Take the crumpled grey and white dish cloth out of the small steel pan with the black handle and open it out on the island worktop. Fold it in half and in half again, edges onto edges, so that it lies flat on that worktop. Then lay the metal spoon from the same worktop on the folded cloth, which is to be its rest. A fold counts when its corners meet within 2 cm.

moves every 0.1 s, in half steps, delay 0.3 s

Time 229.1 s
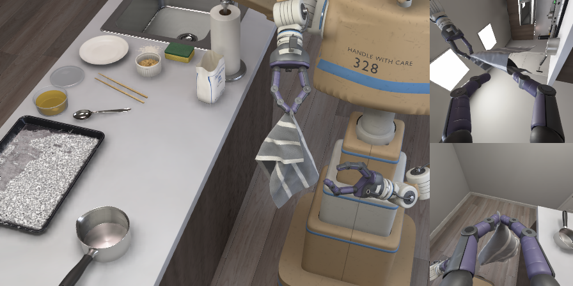C545 R537730507495547412400500506000t500489648i500504648e499702601 L571798515414450487451587492040t500529646i500472646e682809547

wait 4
L498494501
L492492502
R504498503 L484486499
L477482498
L471478496
L471478496
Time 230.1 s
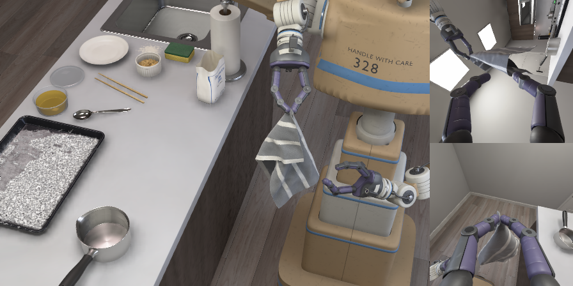C545 R537730507495547412400500506000t500489648i500504648e499702601 L569797515414450487451587492040t500529646i500472646e681808546

L471478496
L474480497
L481484498
L489488501
L496492502
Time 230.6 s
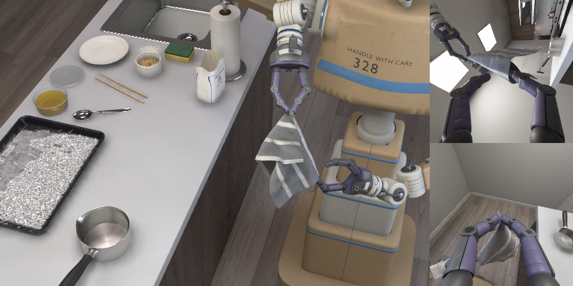C545 R537730507495547412400500506000t500489648i500504648e499702601 L562792513414450487451587492040t500529646i500472646e674806545

hold
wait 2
Lt500494500i500504500
hold
Lt500494500i500504500
Lt500494500i500504500
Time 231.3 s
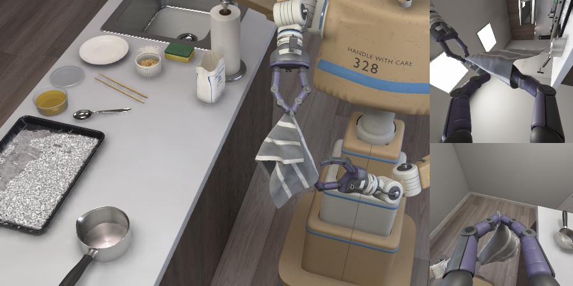C545 R537730507495547412400500506000t500489648i500504648e499702601 L560791513414450487451587492039t500528646i500472646e672806545

Lt500494500i500504500
Lt500494500i500504500
Lt500494500i500504500
Lt500494500i500504500
Lt500494500i500504501
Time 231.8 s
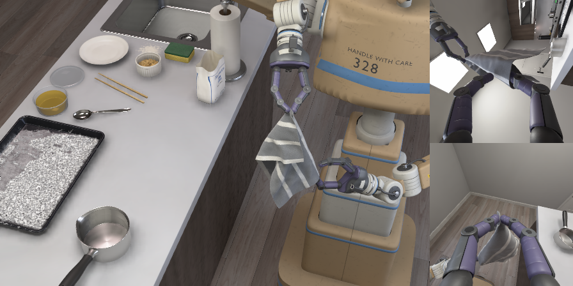C545 R537730507495547412400500506000t500489648i500504648e499702601 L560791513414450487451587492021t500517646i500479646e672806545

Lt500494500i500504501
Lt500494500i500505500
Lt500494500i500506500
Lt500494500i500506500
Lt500495500i500506500
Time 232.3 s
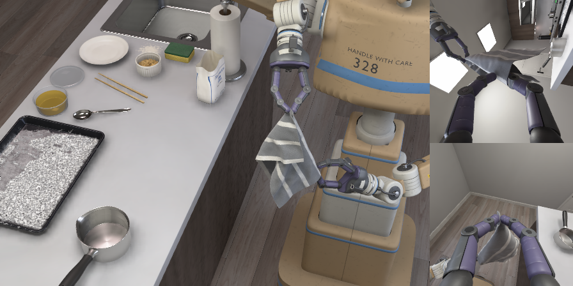C545 R537730507495547412400500506000t500489648i500504648e499702601 L560791513414450487451587492006t500508646i500485647e672806545

Li500507499
Li500508499
Li500504498
Lt500484492i500522489
Lt500473483i500537476
Lt500466475i500547463
hold
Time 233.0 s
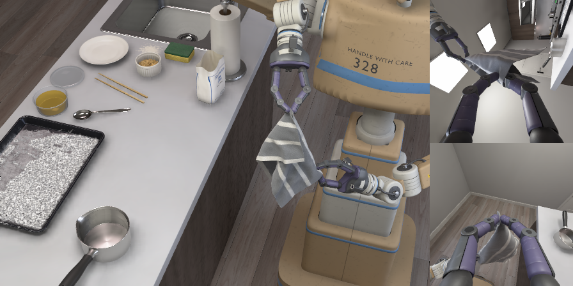C545 R537730507495547412400500506000t500489648i500504648e499702601 L560791513414450487451587492000t500504648i500489648e672806545

Li500547464
hold
hold
hold
hold
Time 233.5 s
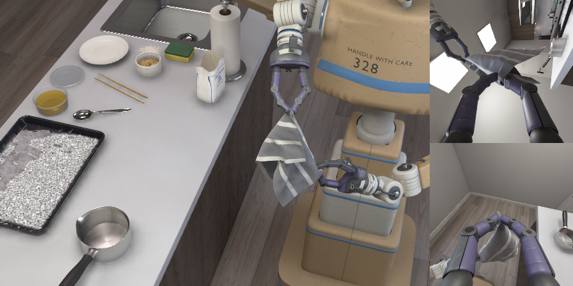C545 R537730507495547412400500506000t500489648i500504648e499702601 L560791513414450487451587492000t500502646i500489648e672806545

hold
hold
hold
hold
hold
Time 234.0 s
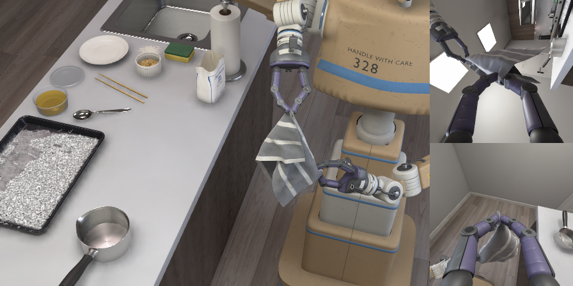C545 R537730507495547412400500506000t500489648i500504648e499702601 L560791513414450487451587492000t500502646i500489648e672806545

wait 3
R495498503500502500500 L499496503
R484502503500506500500 L495496504501502497500
R466506503502512499500 L488496508501502493500
R453512503502516499500e495500509 L482494513502504490500
R436518504502522499500e494498516 L476494518500504487500
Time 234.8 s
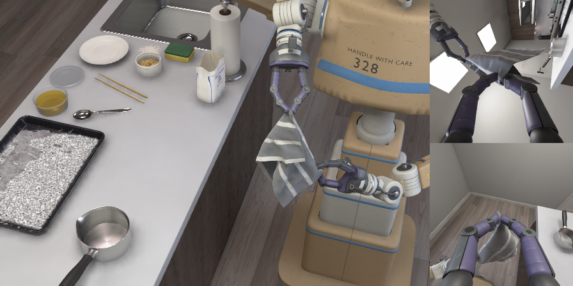C545 R535731507493547412400500508000t500489648i500504648e499702602 L559791514414451488451587493000t500502646i500489648e672806544

R423522506501526502500e492502515 L470494521501506484500
R413528508503530501500e494504512 L467494523501506484500
R410534507502532499500e494506505 L464492522502508481500
R413538508502530499500e491512500 L463492524502508481500
R413542508503530501500 L464492522502508481500
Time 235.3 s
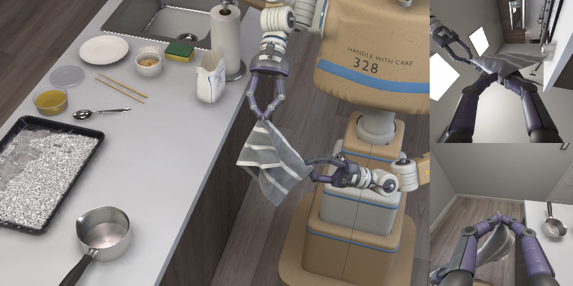C545 R516736508476548416404500527000t500489648i500504648e497703605 L551791518408461491462592496000t500502646i500489648e670803542

R416546509503530501500 L465494524500506482500
R421550511504530498500t500523488i500471483 L467494525500506482500
R425556514504530498500t500522489i500473485 L468494526500508482500
R425562516504530498500 L468494526500508482500
R428568517503530496500 L466494527498508483500
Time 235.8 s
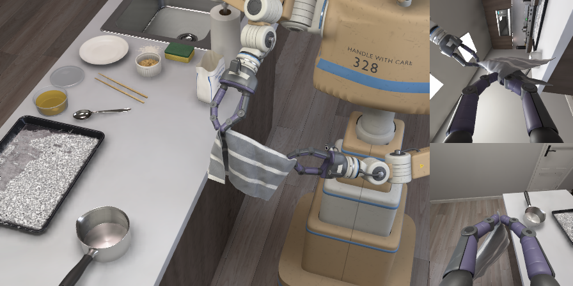C545 R493748510456551426414500551000t500489648i500504648e494707605 L541790524403477496477597499000t500502646i500489648e666799538

R433570517503530496500 L466494527498508483500e469472482
R440572518503528496500t500523488i500471483e498526477 L468494526500508482500e468470484
R445572520505528497500t500522489i500473485 L470494525500506482500e468470489
R449574522505528497500 L470494525499506485500
R455572522503526496500 L470496525499508485500
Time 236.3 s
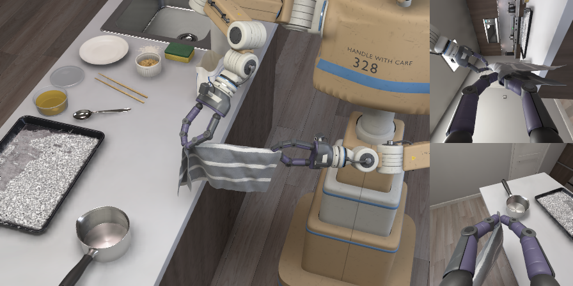C545 R474767514440555441430501572000t500489648i500504648e492715601 L532790530400492503492600500000t500502646i500489648e659793535

R467562518501522497500 L475496523500506487500
R476548516502518499500 L482494518498504487500
R486534513502514499500 L489494514500504491500
R494518510502508499500 L494494510
L498496505499502498500
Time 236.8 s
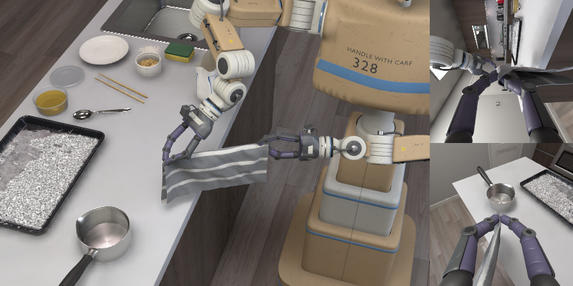C545 R462785519431558457447500585000t500489648i500504648e492722594 L524790536400505508505600499000t500502646i500489648e651787534

R502500504
hold
hold
hold
hold
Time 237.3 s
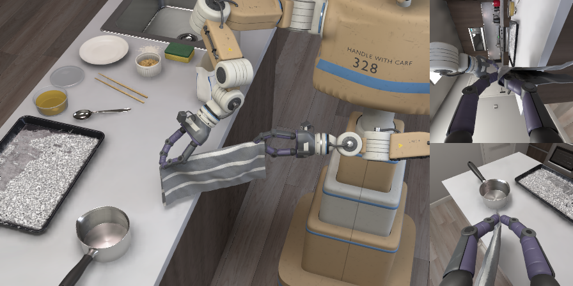C545 R460788520430559460450500587000t500489648i500504648e492723593 L523790537401507510507600499000t500502646i500489648e650785534

hold
hold
hold
hold
hold
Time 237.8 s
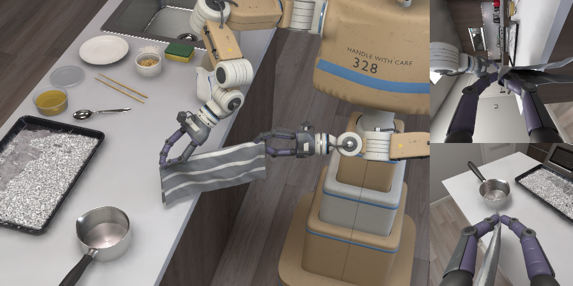C545 R460788520430559460450500587000t500489648i500504648e492723593 L523790537401507510507600499000t500502646i500489648e650785534

hold
hold
hold
hold
hold
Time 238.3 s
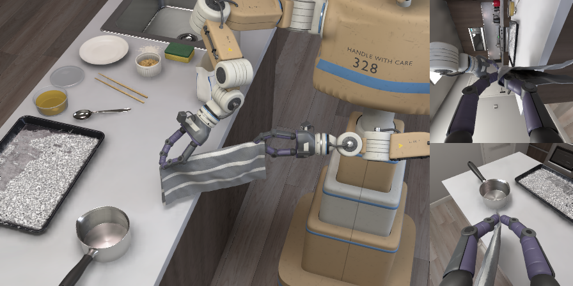C545 R460788520430559460450500587000t500489648i500504648e492723593 L523790537401507510507600499000t500502646i500489648e650785534

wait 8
R503500507499502498500 L504498503
R502506514498504496500 L503502505
R500514527497506495500 L504506509501502497500
R498522537496506495500 L506510513
R498532547494510492500 L507514514499502498500
R498538556495512489500 L506520517499504498500
R500542564494512487500 L506522517499504498500
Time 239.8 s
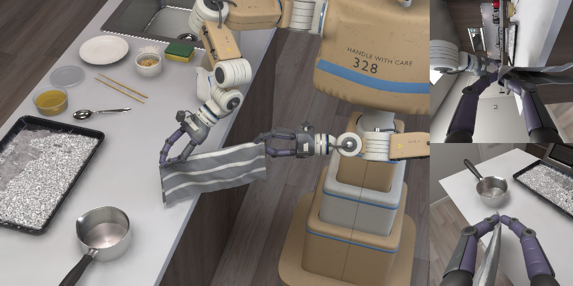C545 R460791525430560461453503588000t500489648i500504648e490725596 L523791538401508511508600499000t500502646i500489648e650786534

R502544565494512487500 L505524520500504496500
R505544566494514487500 L505524520500504496500
R507544565494514487500 L507522519499504498500e496496500
R510544566492516488500 L509522518499504498500e497492495
R512546567491516486500 L509522518498504496500
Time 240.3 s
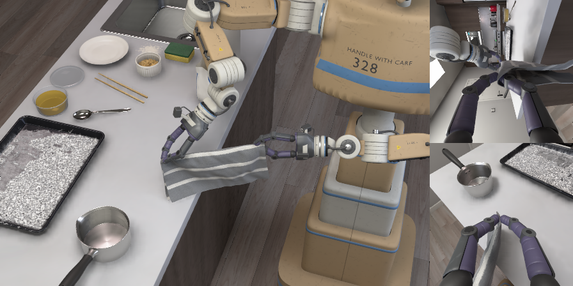C545 R459802538433565464462512592000t500489648i500504648e486730604 L524797542401510513510599499000t500502646i500489648e650787535

R515542564493516486500 L509522518500506496500
R518542565492518484500 L509522518500506496500
R520542566492520484500 L509522518500504496500
R522542565492520484500 L511522519498504496500
R525538561493518486500 L512526521498504496500
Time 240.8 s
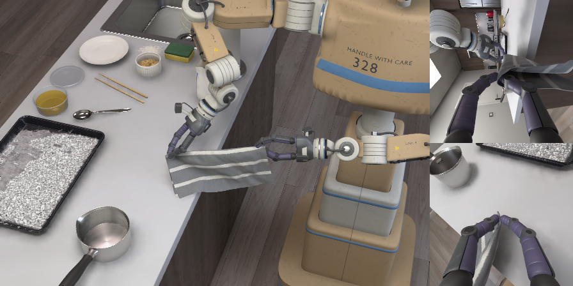C545 R462815557437571469479523595000t500489648i500504648e482737617 L525804547403514518513599498000t500502646i500489648e650788535

R526534559494516487500 L515530522499504494500
R526526554495514489500e502526541 L518536524498504492500
R523520553496510491500 L522542527498504492500
R523512549497506495500 L524550531498504492500
R523504542 L525552533498504492500
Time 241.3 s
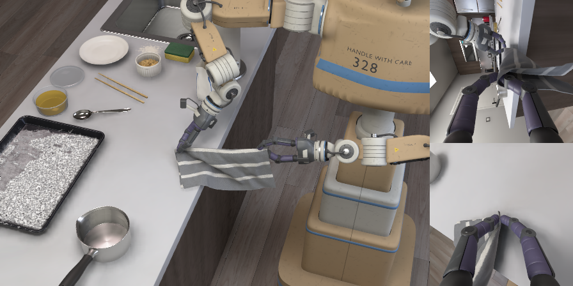C545 R467826572441577474497530595000t500489648i500505648e482743628 L528813552404519521518598496000t500502646i500489648e651790537

R524502535 L525548530497504495500
R520500528 L522540523497504495500
R515498517 L515526517
R511496513 L510516511500502496500
L505506506
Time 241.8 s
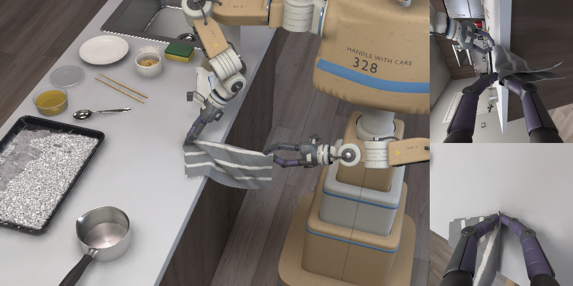C545 R472828582443578475501531595000t500489648i500505648e482746636 L533826559406525524524597494000t500502646i500489648e654795540

L504500503
hold
hold
hold
hold
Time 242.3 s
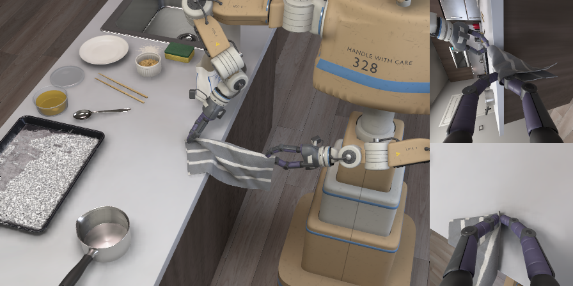C545 R473828584443578475501531595000t500489648i500505648e483746637 L534828561407526525526596494000t500502646i500489648e655795540

hold
L503496501
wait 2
R504496500
Le495492494
Le492484488
R504494498498502501500 L503496501498500501500
R503494496 L504494503495500503500
R501492493498504501500 L503496507489502505500
R499490489497504499500 L505494511485504505500
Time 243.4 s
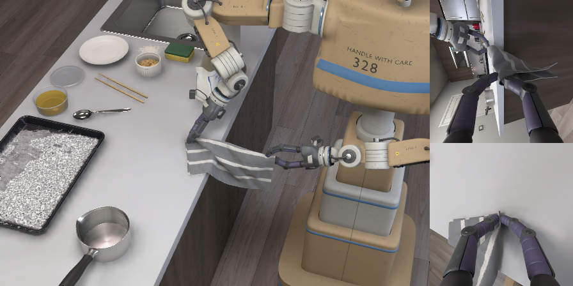C545 R473828584443578475501531595000t500489648i500505648e482746636 L534828561407526525526596494000t500502646i500489648e654793539

R497488484496506497500 L505492515478508506500
R495488480495508498500 L507490519473510508500
R495486476495510498500 L505490520469510510500
R499486474495510498500 L505490520467510509500
R500486473493510499500 L504488522465510510500
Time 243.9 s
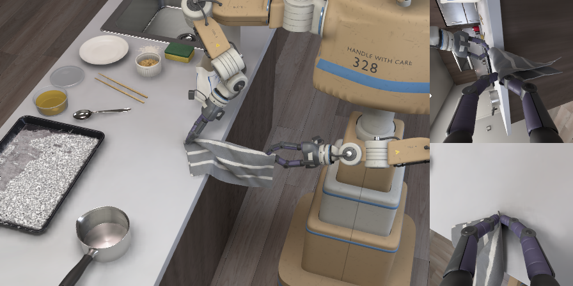C545 R472827581442578475504533594000t500489648i500505648e482746634 L534828562407526525522596482000t500502646i500489648e654793538

R500486473493510499500 L505490524465510510500
R502486472492510497500 L505490524466510512500
R505486473494510496500 L506490522468510511500
R508486474495510498500 L506490522467510509500
R509486473495510498500 L506490522467512509500
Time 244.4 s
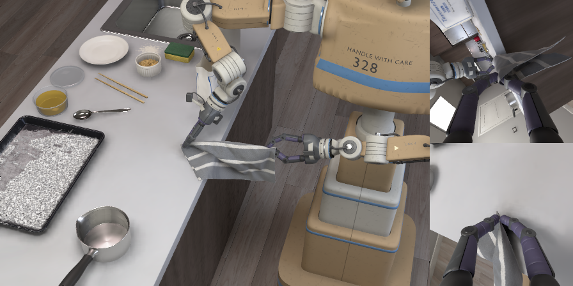C545 R471825574442577476513539591000t500489648i500505648e481743624 L535825568407525526510587451000t500502646i500489648e653791537

R510488475493510499500e502488459 L505490520467512509500
R512490479492510497500e503484465 L506492522467512509500
R513494485494510496500e503482465 L509494523466510512500
R514496491495510498500e508486470 L510500520466510512500t500469477
R516500497495508498500e504494476 L510502520468510511500e488488497
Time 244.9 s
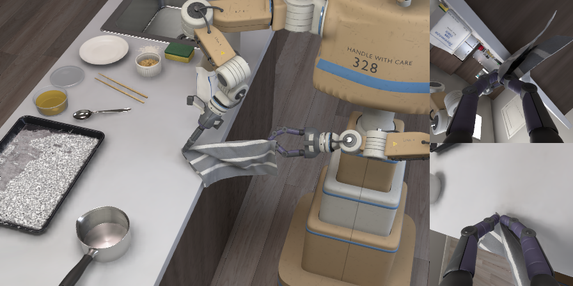C545 R472822567441577476522543587000t500489648i500505648e482741614 L536824573407525528497569428000t500502646i500489648e652789535

R516504501495508498500e505500482 L510504522467512509500
R517506503494508496500e502500481 L512504521467512509500
R516506506492508497500e503498483 L511504519467512509500
R518506505492508497500 L511506519468510511500
R516506506495508498500 L512506521466510512500e499506507
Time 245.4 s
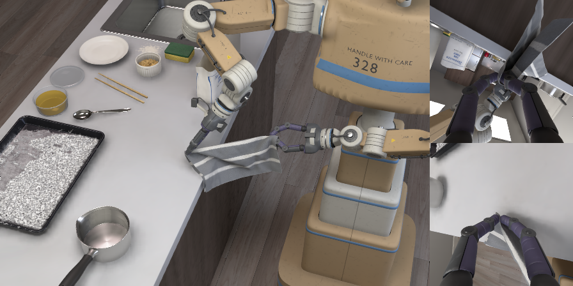C545 R475823565441578477530547583000t500490648i500505648e484739607 L538825579408525529484543411000t500501646i500489648e649786535

R516506506495510498500 L512506521465512510500e505512511
R518508505495510498500 L511506519467512509500e507512510
R517506503495508498500e508498476 L511506519469510510500e504512509
R517506503495508498500e508496479 L511504519469510510500e503512507
R515504504495508498500e507498481 L511504519471510509500e504512509
